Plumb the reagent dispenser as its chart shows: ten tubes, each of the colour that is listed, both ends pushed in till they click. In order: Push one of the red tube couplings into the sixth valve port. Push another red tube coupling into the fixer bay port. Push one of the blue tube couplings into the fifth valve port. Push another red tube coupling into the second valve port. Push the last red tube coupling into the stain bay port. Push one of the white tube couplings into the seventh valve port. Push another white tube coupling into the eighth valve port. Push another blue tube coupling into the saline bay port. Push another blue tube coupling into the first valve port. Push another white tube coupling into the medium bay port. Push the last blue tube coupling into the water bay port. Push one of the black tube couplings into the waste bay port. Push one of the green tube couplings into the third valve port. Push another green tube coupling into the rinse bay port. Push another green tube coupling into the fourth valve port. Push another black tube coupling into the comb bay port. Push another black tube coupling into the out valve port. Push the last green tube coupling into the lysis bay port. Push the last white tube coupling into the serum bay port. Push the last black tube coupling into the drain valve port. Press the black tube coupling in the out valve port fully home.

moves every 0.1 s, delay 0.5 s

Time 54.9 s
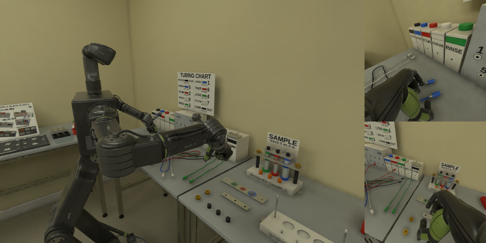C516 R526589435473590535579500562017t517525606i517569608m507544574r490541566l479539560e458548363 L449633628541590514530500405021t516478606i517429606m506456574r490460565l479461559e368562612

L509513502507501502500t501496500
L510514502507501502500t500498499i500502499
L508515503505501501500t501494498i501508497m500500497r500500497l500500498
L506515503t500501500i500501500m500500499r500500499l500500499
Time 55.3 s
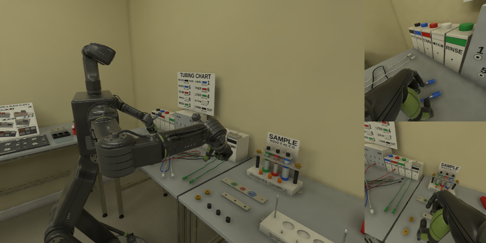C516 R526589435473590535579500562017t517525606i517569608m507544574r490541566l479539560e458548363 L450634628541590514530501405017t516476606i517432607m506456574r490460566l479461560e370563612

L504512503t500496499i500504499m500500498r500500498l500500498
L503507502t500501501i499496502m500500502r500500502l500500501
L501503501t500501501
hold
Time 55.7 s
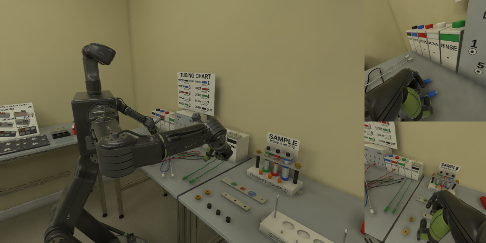C516 R526589435473590535579500562017t517525606i517569608m507544574r490541566l479539560e458548363 L454640630539590522528511405011t517472606i518436607m506456574r490460566l479461560e376569611

hold
Lt500502502i500499500
Lt500497501i501505500
L499500499
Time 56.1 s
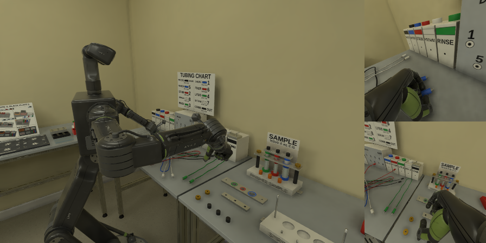C516 R526589435473590535579500562017t517525606i517569608m507544574r490541566l479539560e458548363 L456644631539589523528512405007t518469605i518437607m506457573r490460565l479461559e378571611

Lt499497501
Lt499497500i500505500
Li500505500
L499500501t500501499i500501499
Lt500497498i501504497m500500498r500500498l500500498
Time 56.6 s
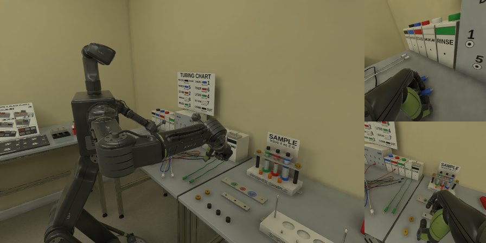C516 R526589435473590535579500562017t517525606i517569608m507544574r490541566l479539560e458548363 L456644631539589523528512405007t518469606i518438608m506456574r490460566l479461560e378571611

Lt501493496i502508495m500500497r500500497l501500497
Lt500494498i501506497m500500497r500500497
Lt500496499i500504499m500500497r500500497l501499497
Lm500500497r500500497
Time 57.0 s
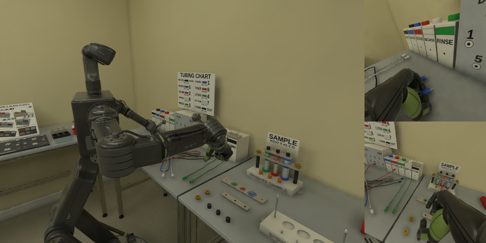C516 R526589435473590535579500562017t517525606i517569608m507544574r490541566l479539560e458548363 L456644631539589523528512405003t518467606i518442608m506456574r490460566l479461560e378571611

L499499500m500500497r500500497l500500498
Lm500500497r500500497l500500498
L499499500
Lm500500497r500499497l500499498
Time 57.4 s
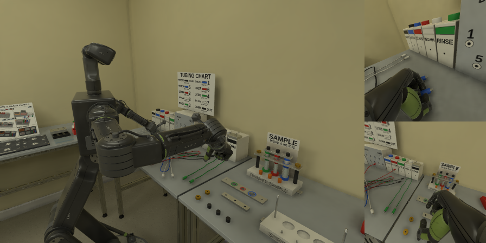C516 R526589435473590535579500562017t517525606i517569608m507544574r490541566l479539560e458548363 L456645631539589523528512405002t518466605i519442607m507456571r490460563l479461557e378571611

hold
Lm500500497l500499498
Lm500499498r499499499
hold
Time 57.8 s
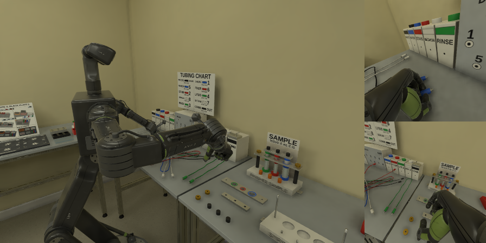C516 R526589435473590535579500562017t517525606i517569608m507544574r490541566l479539560e458548363 L456644631539589523528512405002t518466606i518442608m507456567r490460559l479460553e378571611

hold
Lm500499499r500498499l500499500
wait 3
L499490500t500495498i501506497
L500478499t500494497i501507496
L501464498499499500500t501493497i502508496
L503455496496497499500
L508458493491493497500t501492497i502508496
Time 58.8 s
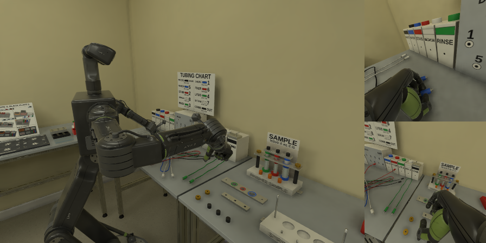C516 R526589435473590535579500562017t517525606i517569608m507544574r490541566l479539560e458548363 L456644631539589523528512405003t518466606i518442608m507454563r490457556l478458551e378571611

L513469489485489495500t501490496i501510495e508489503
L515484488482487493500t501491496i501509495
L516496490482486491500t501490495i501510494
L517507491482487490500t501492496i501508495
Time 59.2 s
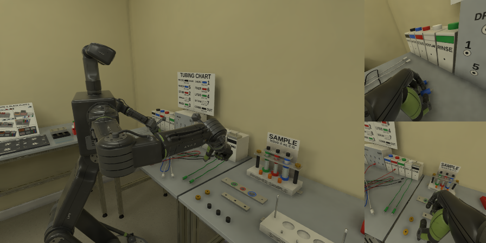C516 R526589435473590535579500562017t517525606i517569608m507544574r490541566l479539560e458548363 L457633630539589522529511405002t518466606i519443608m507454563r490457556l478458551e376566612

L519514493483487490500t501493497i501508496
L524520500486489491500
L527522508490492492500
L521518510495495496500t501491496i502509495
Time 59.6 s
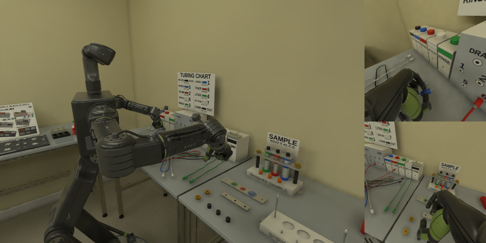C516 R526589435473590535579500562017t517525606i517569608m507544574r490541566l479539560e458548363 L463623625544589509544487411002t518466606i519443608m507454563r490457556l478458551e380564613

L513510508t501489495i502511494
L506503505t502488494i503512493
Lt501492496i502508495l500500499
L499499500t501493496
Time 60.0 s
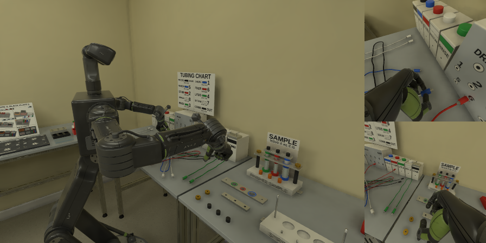C516 R526589435473590535579500562017t517525606i517569608m507544574r490541566l479539560e458548363 L473630624556583498555461426002t518466606i518443608m507454563r490457556l478458551e387569611

hold
hold
hold
hold
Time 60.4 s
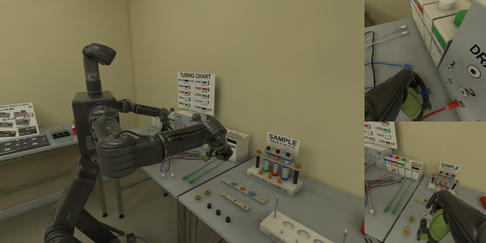C516 R526589435473590535579500562017t517525606i517569608m507544574r490541566l479539560e457548363 L479634627557582497557458429002t518466607i523443609m507454563r490457556l478458551e391571610

hold
hold
hold
L503500504499500500500
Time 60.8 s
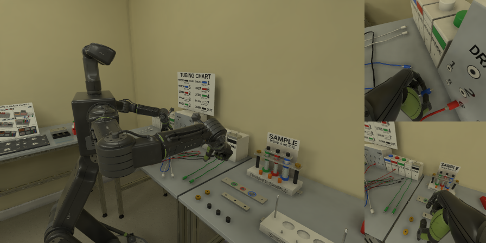C516 R526589435473590535579500562017t517525606i517569608m507544574r490541566l479539560e457548363 L479634627557582498557458429002t518466606i519443608m507454563r490457556l478458550e391571610

L508501508499501501500
L511501509499501501500
L510500509499500501500
L509501509499500501500
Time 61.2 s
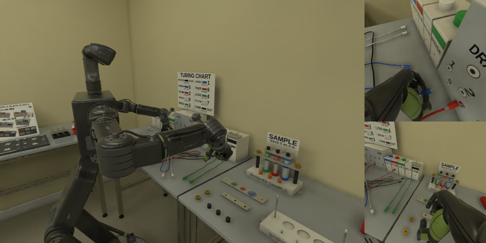C516 R526589435473590535579500562017t517525606i517569608m507544574r490541566l479539560e457548363 L479634627557582498556458429002t518466606i519443608m507454563r490457556l478458550e391571610

L508501509499500502500e513498497
hold
L501499502500500500500
hold
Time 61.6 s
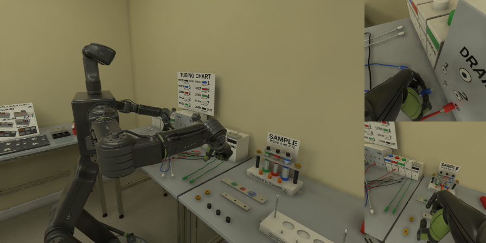C516 R526589435473590535579500562017t517525606i517569608m507544574r490541566l479539560e457548363 L482635630556582496556458429002t518466606i519443608m507454563r490457556l478458550e395572609

hold
Lt502493497i501507496
hold
hold
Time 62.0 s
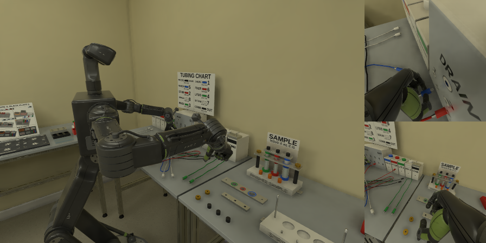C516 R526589435473590535579500562017t517525606i517569608m507544574r490541566l479539560e457548363 L485635633555584495557458429002t518466606i519443608m507454563r490457556l478458550e399571608

L501499501500501500500
L502499503
L503499504
L503499504
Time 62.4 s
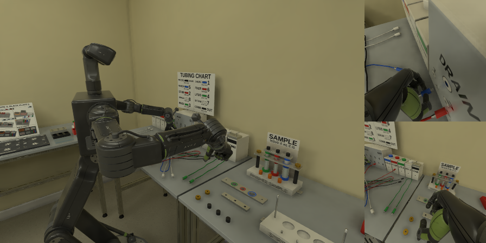C516 R526589435473590535579500562017t517525606i517569608m507544574r490541566l479539560e457548363 L485635633555583495557458429002t518466606i519443608m507454563r490457556l478458550e399571608

L503498503
L503498503
L504498503t502492496i501508495l501500501
L504497503t502490495i501510494
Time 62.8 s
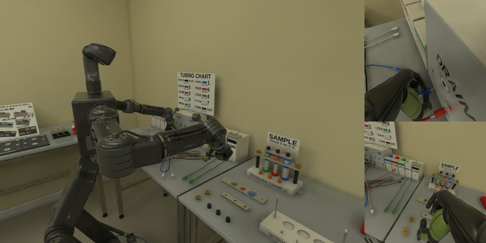C516 R526589435473590535579500562017t517525606i517569608m507544574r490541566l479539560e457548363 L486636634555583494556458429002t519466606i519443608m507454563r490457556l478458550e400572608

L503497503t502488494i501511493
Lt503487494i502512493
Lt503485493i503514492
Lt503484491i503515490
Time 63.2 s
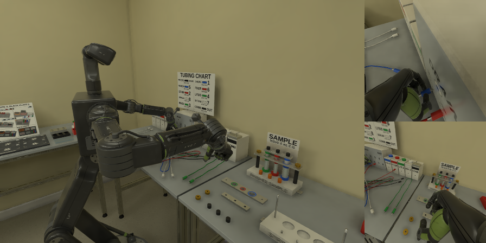C516 R526589435473590535579500562017t517525606i517569608m507544574r490541566l479539560e457548363 L487635635555584494557458429002t518466606i519443608m507454563r490457556l478458550e402572607

hold
L502497503t503484491i503516489
L503496503
L504495504
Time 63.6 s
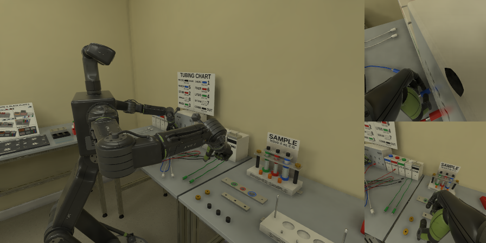C516 R526589435473590535579500562017t517525606i517569608m507544574r490541566l479539560e458548363 L488635635554584494557458429002t518466606i518443608m507454563r490457556l478458551e402572607

L506495505t504484491
L506497504
L504498503
hold
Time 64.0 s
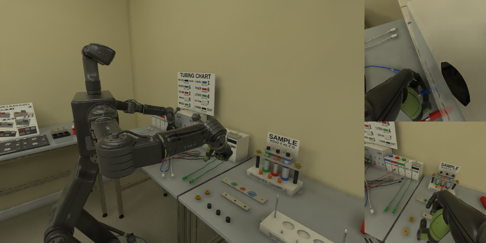C516 R526589435473590535579500562017t517525606i517569608m507544574r490541566l479539560e458548363 L488635635554584494557458429002t517465606i519443608m507454563r490457556l478458551e403572607

hold
hold
hold
L502498501
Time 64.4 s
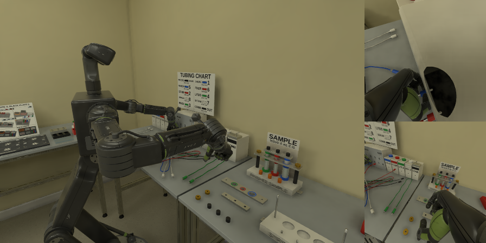C516 R526589435473590535579500562017t517525606i517569608m507544574r490541566l479539560e458548363 L489635636554584494557458429002t517465606i519442608m507454563r490457556l478458551e404572606

L501498500
L499498499
L498498499
hold
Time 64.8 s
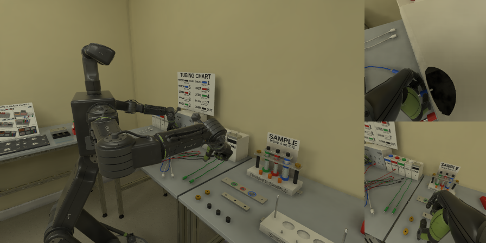C516 R526589435473590535579500562017t517525606i517569608m507544574r490541566l479539560e458548363 L489635636554584494557458429002t517465606i519442608m507454563r490457556l478458551e404572606

hold
hold
L500498500t502491496i501509495
L501498501t499500500i500501500
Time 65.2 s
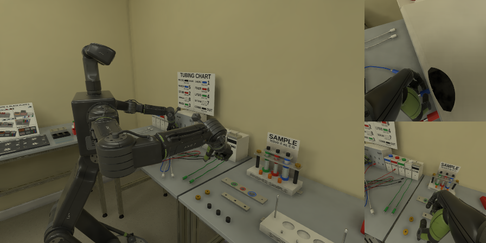C516 R526589435473590535579500562017t517525606i517569608m507544574r490541566l479539560e458548363 L489635636555584494557458429002t517465606i519443608m507454563r490457556l478458551e403572607

Lt500502500i500498500
L501499501t500505502i500496500
Lt500511500i499488499m500501503r500501502l500501501
L499499500t500508500i498488499m500501506r500500504l500500503
L495495499i498493499r500501504l500501504
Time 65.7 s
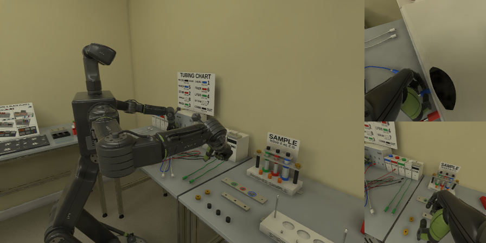C516 R526589435473590535579500562017t517525606i517569608m507544574r490541566l479539560e457548363 L489635636555584494557458429002t517465606i519443608m507454563r490457556l478458551e403572607

L490490498i499499500m500500506l501503504
L484486496501499498500m500501505r500503504l501502505
L480485493502499497500m500501505r500502504
L483489493502499498500r500501504
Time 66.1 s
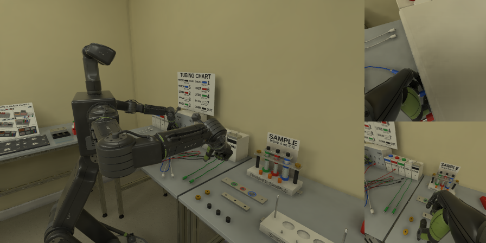C516 R526589435473590535579500562017t517525606i517569608m507544574r490541566l479539560e457548363 L490635636555583494556458429014t517474607i519434608m507455564r490457557l478459552e403572607

L489493495501499499500l500500501
L495497497r500500502l500500501
hold
L499499500
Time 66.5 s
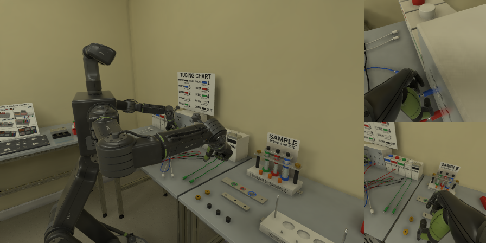C516 R526589435473590535579500562017t517525606i517569608m507544574r490541566l479539560e457548363 L485630635556582496556458429017t517476607i517430608m507456572r490460562l479461557e396570609

hold
L498498500500500499500
L499499500
L499495500
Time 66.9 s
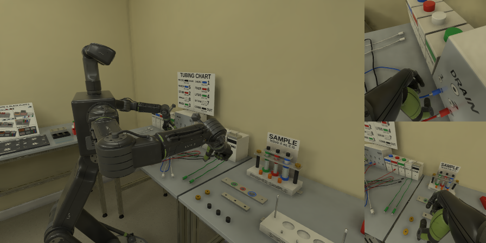C516 R526589435473590535579500562017t517525606i517569608m507544574r490541566l479539560e458548363 L481628633558582497556458429017t517476607i517430608m507457574r490460566l478461559e393569610

L499486499
L496478498501504501500e496487504
L493475494502512503500e490485505
L491478493503519504500
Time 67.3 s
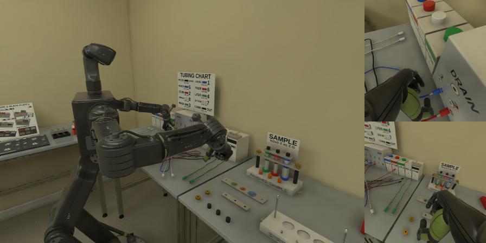C516 R526589435473590535579500562017t517525606i517569608m507544574r490541566l479539560e457548363 L481628633558581497556458429017t517476607i517430608m507457574r490460566l478461560e392569610

L491486492504523504500
L490493492505524504500
L490497492505524504500
L491498492506524504500
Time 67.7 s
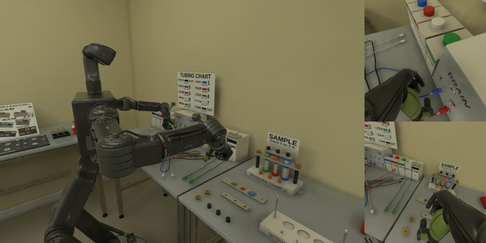C516 R526589435473590535579500562017t517525606i517569608m507544574r490541566l479539560e457548363 L480622632557582496553459426017t517476607i517430608m507457574r490460566l478461560e390565612

L491499492506524503500
L491499493506524502500
L491500493506525501500
L491501493506525501500
